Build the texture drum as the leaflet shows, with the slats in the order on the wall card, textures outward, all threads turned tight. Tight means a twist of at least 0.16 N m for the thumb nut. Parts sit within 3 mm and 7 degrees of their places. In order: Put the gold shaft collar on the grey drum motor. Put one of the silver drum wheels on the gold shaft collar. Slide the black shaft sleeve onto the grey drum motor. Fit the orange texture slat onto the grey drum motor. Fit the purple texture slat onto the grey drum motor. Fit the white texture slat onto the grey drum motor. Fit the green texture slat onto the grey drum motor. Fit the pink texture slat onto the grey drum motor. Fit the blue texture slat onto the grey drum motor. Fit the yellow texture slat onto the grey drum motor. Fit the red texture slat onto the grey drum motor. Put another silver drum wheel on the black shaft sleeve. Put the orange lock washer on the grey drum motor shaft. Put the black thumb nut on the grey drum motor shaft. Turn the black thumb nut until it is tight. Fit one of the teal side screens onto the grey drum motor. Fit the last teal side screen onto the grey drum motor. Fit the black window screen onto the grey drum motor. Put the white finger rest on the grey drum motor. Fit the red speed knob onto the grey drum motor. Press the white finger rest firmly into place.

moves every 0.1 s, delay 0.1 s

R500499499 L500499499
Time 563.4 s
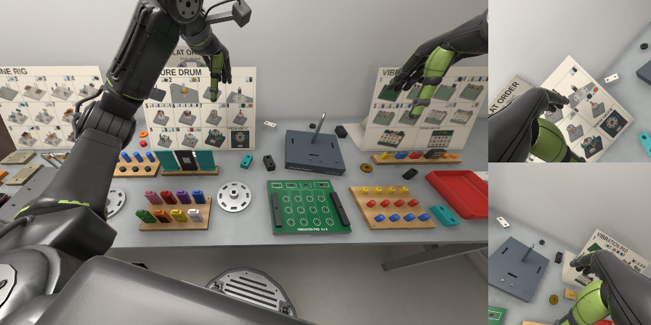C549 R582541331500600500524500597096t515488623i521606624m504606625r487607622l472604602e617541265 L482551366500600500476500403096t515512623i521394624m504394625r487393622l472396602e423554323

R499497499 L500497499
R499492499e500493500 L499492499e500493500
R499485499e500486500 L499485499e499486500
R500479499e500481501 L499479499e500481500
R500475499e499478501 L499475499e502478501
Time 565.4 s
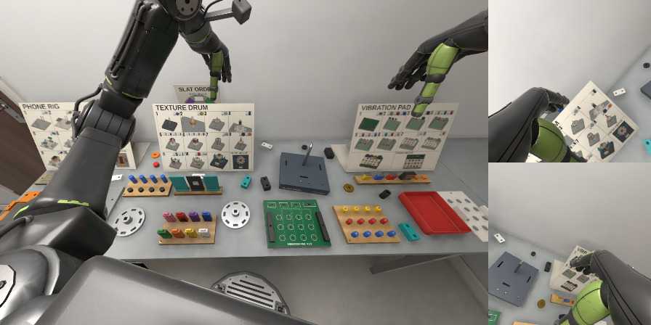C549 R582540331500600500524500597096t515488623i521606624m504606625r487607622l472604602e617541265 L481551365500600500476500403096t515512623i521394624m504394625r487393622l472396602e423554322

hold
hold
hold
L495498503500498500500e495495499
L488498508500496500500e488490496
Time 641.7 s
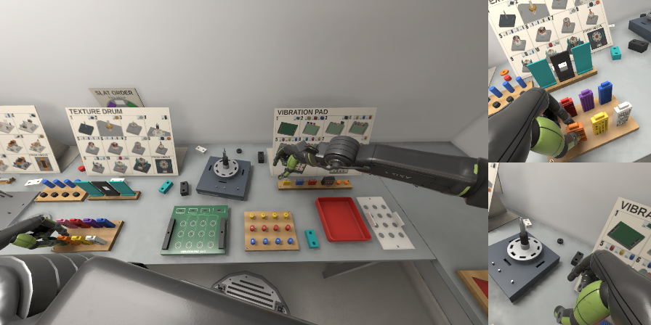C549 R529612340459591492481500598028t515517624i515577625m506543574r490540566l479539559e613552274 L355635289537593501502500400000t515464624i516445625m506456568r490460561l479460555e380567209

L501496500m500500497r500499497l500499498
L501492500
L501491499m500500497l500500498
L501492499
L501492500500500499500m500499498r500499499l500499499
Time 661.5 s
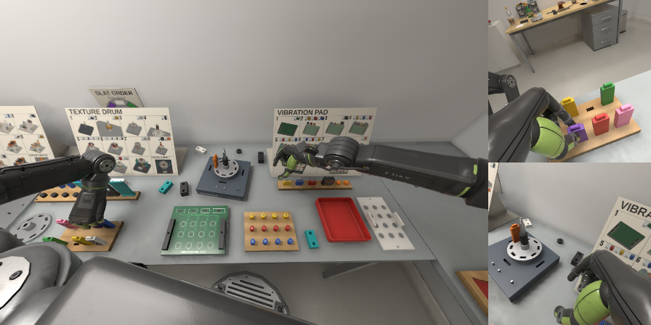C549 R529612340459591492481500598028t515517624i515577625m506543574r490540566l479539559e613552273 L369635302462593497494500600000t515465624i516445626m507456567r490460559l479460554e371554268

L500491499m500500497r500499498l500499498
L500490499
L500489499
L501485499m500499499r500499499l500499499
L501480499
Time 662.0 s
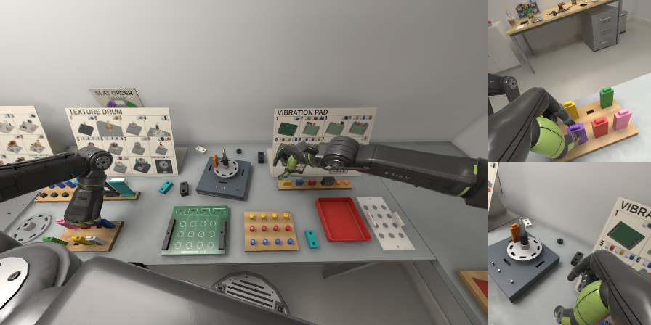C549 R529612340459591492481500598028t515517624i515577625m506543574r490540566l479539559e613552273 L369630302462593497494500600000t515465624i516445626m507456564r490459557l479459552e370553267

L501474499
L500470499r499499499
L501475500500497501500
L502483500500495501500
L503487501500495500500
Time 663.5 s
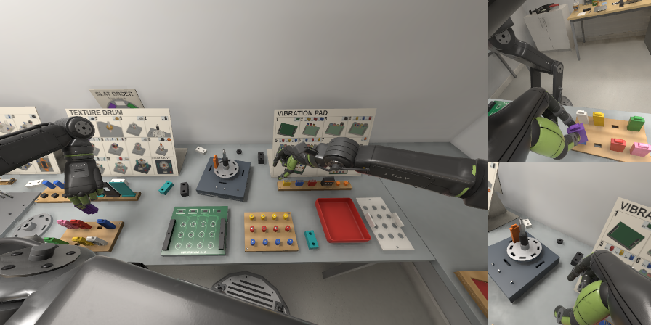C549 R529613340459591492481500598028t515517624i515577625m506543574r490540566l479539559e613552273 L377613307469593478443501582000t515465624i516445626m507455563r489458556l478459551e371551270

L506497504500485500500e501505502
L508498505501485500500e501506503
L509498507501483500500e506468513
L509498507500483500500
L513497511500479501500
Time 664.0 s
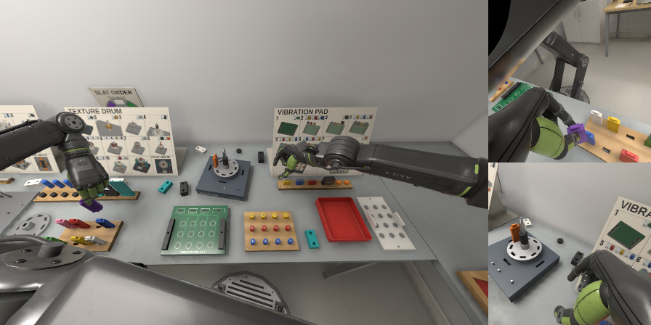C549 R529612340459591492481500598028t515517624i515577625m506543574r490540566l479539559e613552273 L379612308476593471423501564000t515465624i516445626m507455563r489458556l478459551e371552270

L520498517500475501500
L523499520500472500500
L522499518500472500500
L515499511500477500500e497527492
L510498506501481500500e496541486
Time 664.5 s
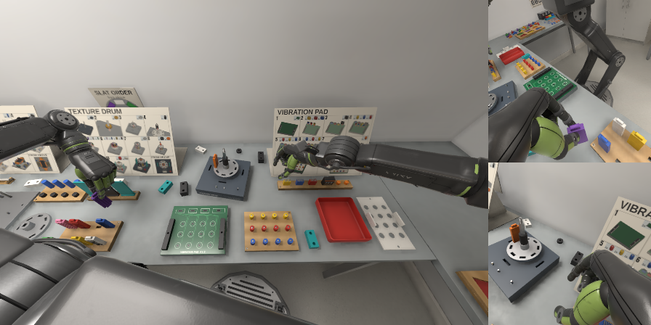C549 R529612340459591492481500598028t515517624i515577625m506543574r490540566l479539559e613552273 L386611314488592463405500530000t514465624i516445626m507455563r489458556l478459551e372547272

L509499504501482500500e498536488
L509499503500482500500e500528489
L510497504500482500500t506472487i506529484r500499500e501522490
L509496505500482500500
L508499505500482500500
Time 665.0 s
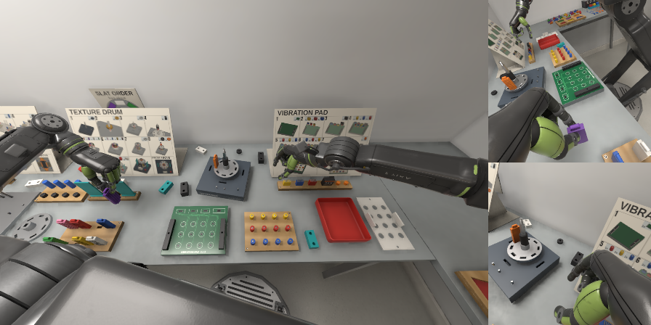C549 R529612340459591492481500598028t515517624i515577625m506543574r490540566l479539559e613552273 L392612318502592462400500496000t515465624i516445625m507455563r490457556l478459551e371566266

L508498505501482500500
L509498504500482500500
L510498505500482500500
L512497506500482500500
L513497508500482500500
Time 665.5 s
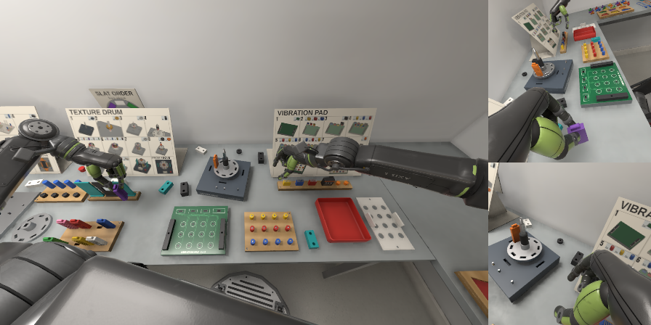C549 R529612340459591492481500598028t515517624i515577625m506543574r490540566l479539559e613552273 L397611322514592465407500462000t515465624i516445625m507455563r490457556l478459551e372575260

L515498511500482501500
L517499513500482501500
L518498515501482500500
L519498516501482500500
L520498517500482500500
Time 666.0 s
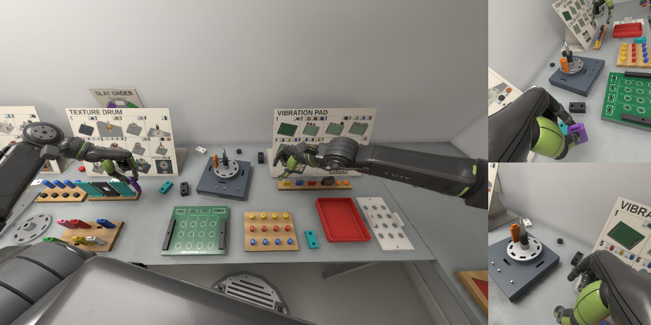C549 R529612340459591492481500598028t515517624i515577625m506543574r490540566l479539559e613552273 L405611330525592471426499433000t515465624i516445625m507455563r490457556l478459551e374580256

L521499518500482500500
L523499519501482500500
L524498519501482500500
L523498518500482500500
L523498519500482500500
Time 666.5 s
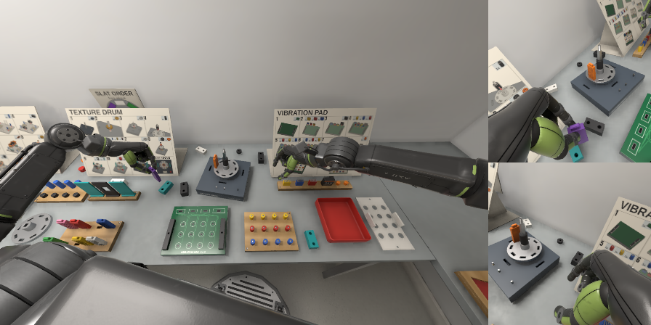C549 R529612340459591492481500598028t515517624i515577625m506543574r490540566l479539559e613552273 L418611341533592481453499412000t515465624i516445625m507455563r490457556l478459551e374581257

L524497520501482500500
L525497520501481500500
L526498519500481500500
L524499517500483500500
L520499515501485500500
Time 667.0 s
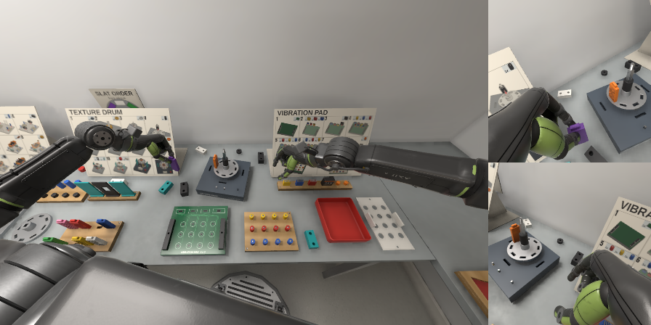C549 R528612340459591492481500598028t515517624i515577625m506543574r490540566l479539559e613552273 L431611353538592492485498401000t515465624i516445625m507455563r490457556l478459551e373573264

L516498514501487500500e505500518
L518498515500486500500e513526520
L522500517500483500500
L525499519500482501500
L525499519500482501500
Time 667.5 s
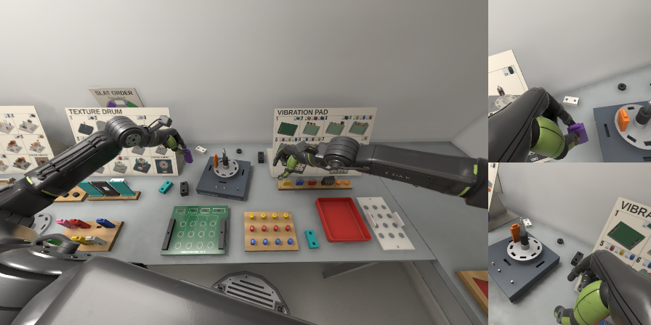C549 R528612340459591492481500598028t515517624i515577625m506543574r490540566l479539559e613552273 L441610362538592504514498401000t516465624i516446625m507455563r490457556l478459551e378577275

L525499519500482500500
L525499518500482500500
L525498518500482500500
L526498519501481500500
L525498517501483500500e537508528
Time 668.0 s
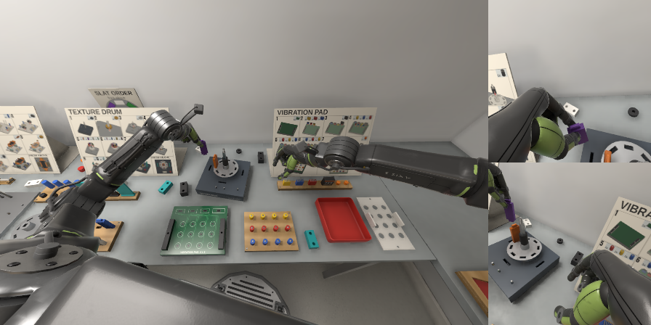C549 R528612339459591492481500598028t515517624i515577625m506543574r490540566l479539559e612552273 L455610374535592516546497411000t516465624i516446625m507455563r490457556l478459551e396593292

L523499512500486501500e531502523
L520503503500489501500
L519507494500492500500
L517509487500495500500
L514509484
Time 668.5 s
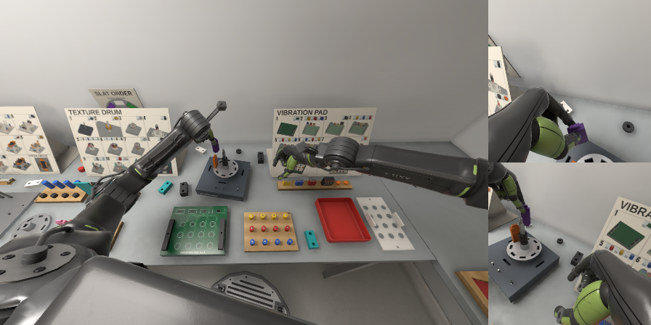C549 R528612339459591492481500598028t515517624i515577625m506543574r490540566l479539559e612552273 L466613377530592523565498424000t516465624i516446625m507455563r490457556l478459551e411597302

L510509486
L505509492
L502509496
L500510498
L500507499
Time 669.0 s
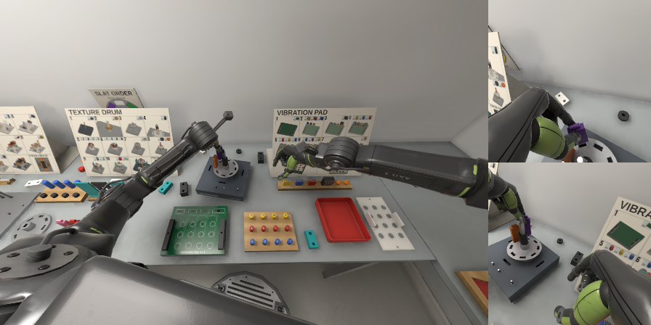C549 R528612339459591492481500598028t515517624i515577625m506543574r490540566l479539559e612552273 L469618373530593523565498424000t516465624i516446625m507455563r490457556l478459551e414601300

L500502499
hold
hold
L500500497502501501500
L500502496503502501500
L500503496503502501500
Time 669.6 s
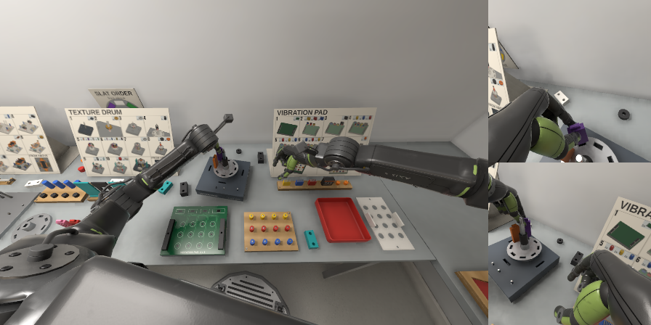C549 R528612339459591492481500598028t515517624i515577625m506543574r490540566l479539559e612552273 L469620372529593524565499424000t516465624i516446625m507455563r490457556l478459551e413602298

L500502497502501501500
L501502498
L500502499
L500502499
L500502499
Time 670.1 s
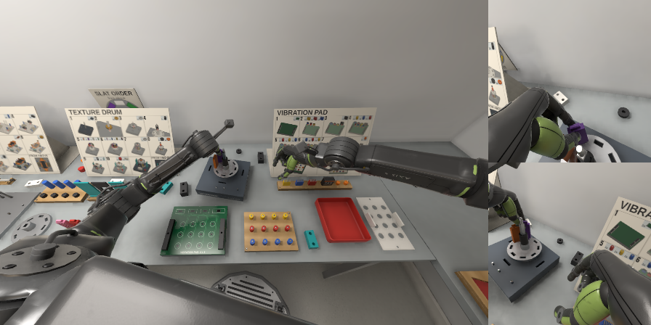C549 R528612339459591492481500598028t515517624i515577625m506543574r490540566l479539559e612552273 L470622372529592526563502423000t516465624i516446625m507455563r490457556l478459551e412603297

L501502499
L501502498
L500502498
L500502499
hold
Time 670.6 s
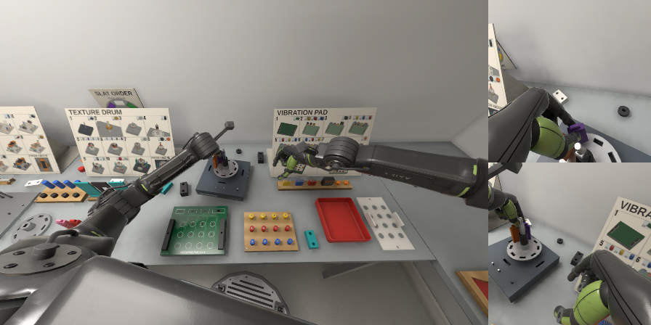C549 R528612339459591492481500598028t515517624i515577625m506543574r490540566l479539559e612552273 L470624371529592526563502423000t516465624i516446625m507455563r490457556l478459551e412603296

hold
Lt502478491i504523489
L500500499t501492498i501508497
Lt500501500i500499500
Lt500503500i499497500
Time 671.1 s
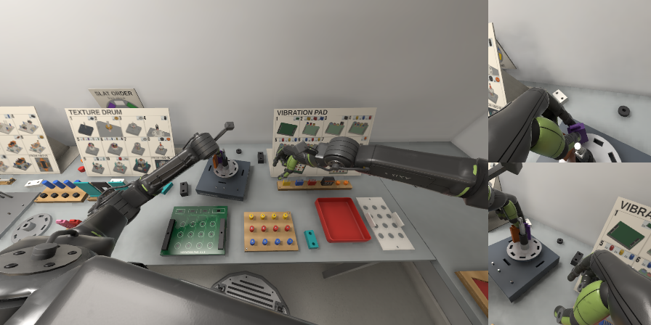C549 R528612340459591492481500598028t515517624i515577625m506543574r490540566l479539559e612552273 L470624372529592526563502423000t516465624i517445626m507455563r490457556l478459551e412603296

Lt500505500i499496500
hold
Lt500502500i499496500m500500501r500501501l500500501
Lt500499500i500497500m500502504r500502503l500500503
Lm500503505r501503504l500501503
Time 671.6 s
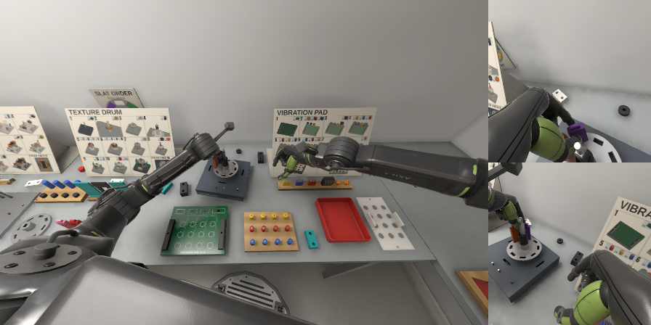C549 R528612339459591492481500598028t515517624i515577625m506543574r490540566l479539559e612552273 L470625371529592526563502423008t515470624i516440626m507455563r490457556l478459551e412603296

Lm499500505r500501506l501502505
Lm500500504l501502504
Lr500501503l500500503
Lm500500502r500500502l500500502
Lm500500502r500500502l500500502
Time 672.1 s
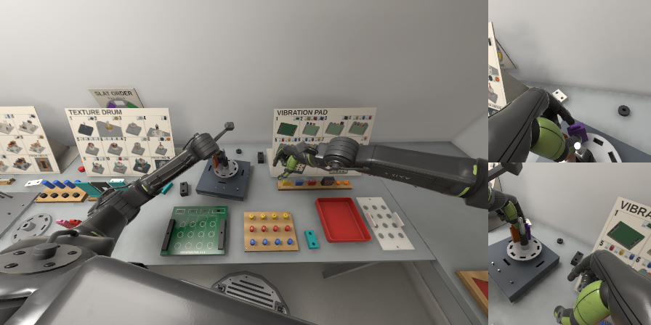C549 R528612339459591492481500598028t515517624i515577625m506543574r490540566l479539559e612552273 L470624371529592526563502423007t516469624i516438626m507457571r490460564l478460558e412603296

Lm500500502r500500502
Lm500500502
L499499499m499500502
hold
Lm500500501
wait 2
L499492497
L497485496499500500500e497493506
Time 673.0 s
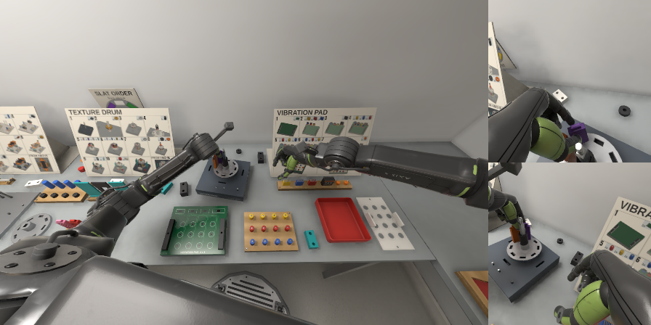C549 R528612339459591492481500598028t515517624i515577625m506543574r490540566l479539559e612552273 L469625372529592526563502423007t516469624i516438626m506457574r490460566l478461559e412603296

L495482496498500500500
L494484495498502500500
L490487492499504500500
L486492488500506500500
L480495482500509500500
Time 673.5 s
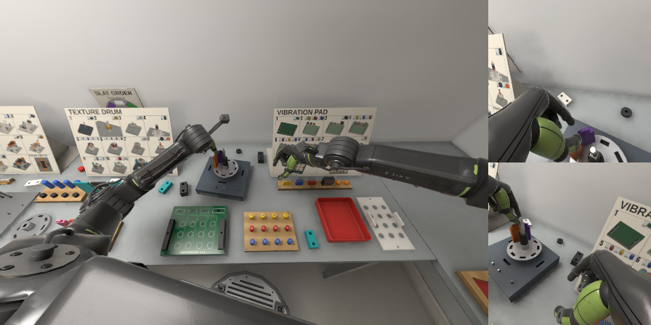C549 R528612339459591492481500598028t515517624i515577625m506543574r490540566l479539559e612552273 L466617369530593523561500421007t516469624i516438626m506457574r490460566l478461559e408599297

L474496476500513500500t499505501i499495500
L469497472500515500500
L468498470500516500500t500504500e448461462
L470498471500516500500
L470498473500515500500
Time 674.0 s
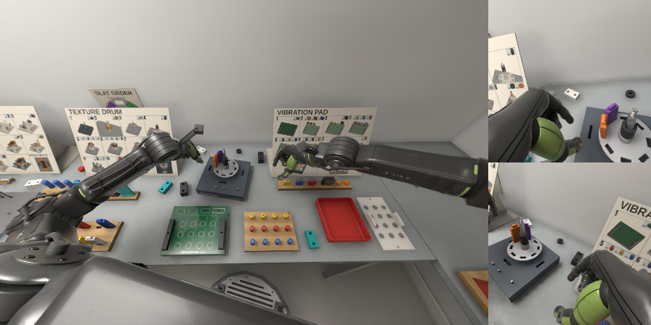C549 R528612339459591492481500598028t515517624i515577625m506543574r490540566l479539559e613552273 L452616356534593516541501409013t515473625i515433626m506457574r490460566l478461559e385588281

L475498478499512500500
L483497483500510500500
L487497486500509499500e498409501
L488497486499508499500e507424501
L483497485500509500500e509443494
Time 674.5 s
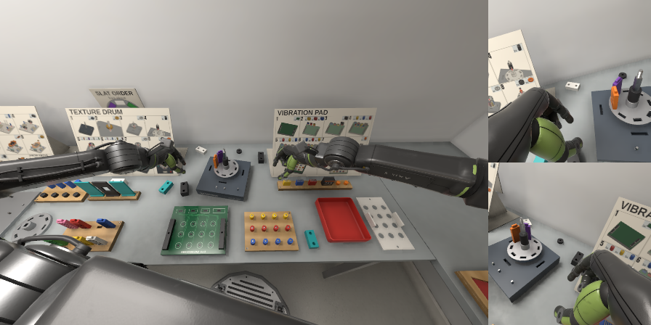C549 R529612340459591492481500598028t515517624i515577625m506543574r490540566l479539559e613552273 L441616345537593507519500402014t515474624i515433626m506457574r490460566l478461559e372545271

L476498478500513500500
L468496473500515500500
L466497470500517500500
L468498471500518500500
L472500474500518500500
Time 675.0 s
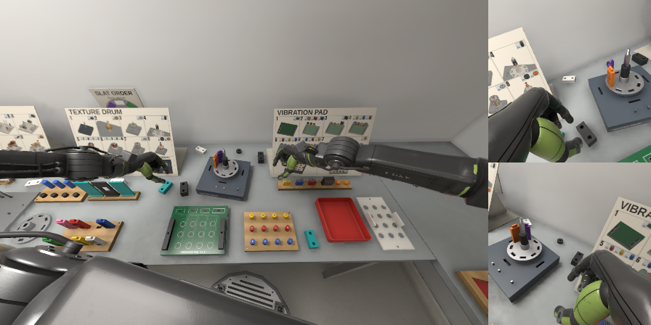C549 R528612340459591492481500598028t515517624i515577625m506543574r490540566l479539559e613552273 L426614333537593498495500400014t515474624i515433626m506457574r490460566l478461559e377519263

L477501478499518500500
L481499481499518500500
L484498483500518500500
L488499487500518500500
L490499489499518500500
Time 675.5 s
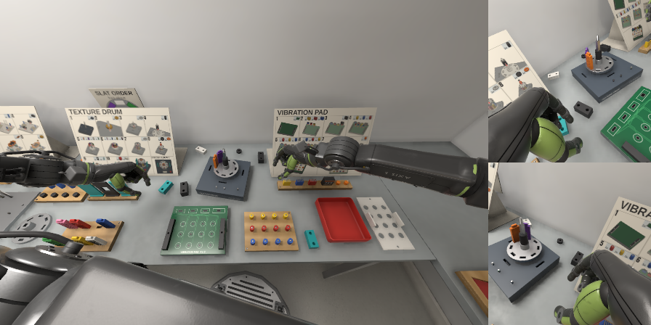C549 R528612340459591492481500598028t515517624i515577625m506543574r490540566l479539559e612552273 L413614321534593486461500408014t515474624i515433626m506457574r490460566l478461559e380511261

L492500490500518500500
L493500491500518500500
L494500492500518500500
L494501492499518500500
L494501493500518500500e497510508
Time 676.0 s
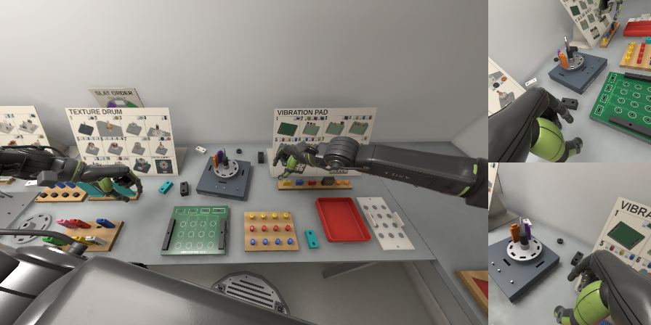C549 R529612340459591492481500598028t515517624i515577625m506543574r490540566l479539559e613552273 L408615316527593475432500426014t515474624i515433626m506457574r490460566l478461559e381513266

L494501493500518500500e496510506
L495500492500518500500
L494500492500518500500
L494500492500518500500
L494501492500518500500
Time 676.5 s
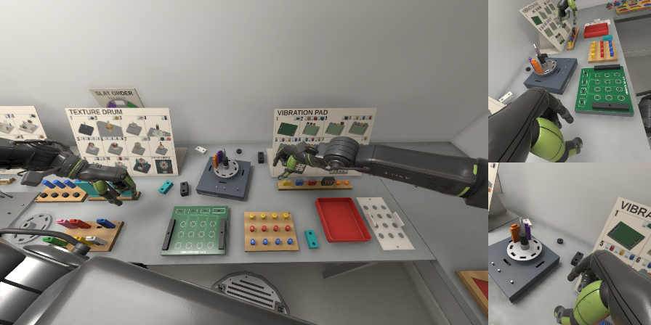C549 R529612340459591492481500598028t515517624i515577625m506543574r490540566l479539559e613552273 L404616312517593467411500453014t515474624i515433626m506457574r490460566l478461559e379517270

L494501493500518500500
L495500493500518500500
L495500492500518500500
L494500491500518500500
L494500491500517500500
